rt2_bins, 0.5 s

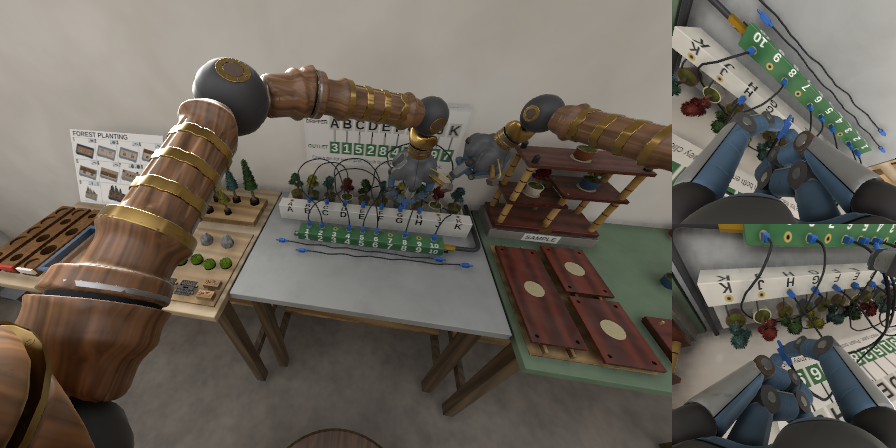R 896 -257 237, 37 36 -85, 60 61 52, 0, tips 0 32 124, 13 0 175, 0 -27 67, -15 0 178. L 790 -101 203, 20 1 -98, -98 3 -20, 0, tips 0 -33 124, 14 0 177, 0 27 67, -14 1 177. Base. Camera 120 11 700, 72 12 -68, 16 -99 0

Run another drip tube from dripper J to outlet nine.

0 113 124 65 162 94 125 255 128 128 128 128 128 128 128 128 128 128 128 128 107 74 64 126 34 129 255 128 128 128 128 128 128 128 128 128 128 128 128 128 128 128
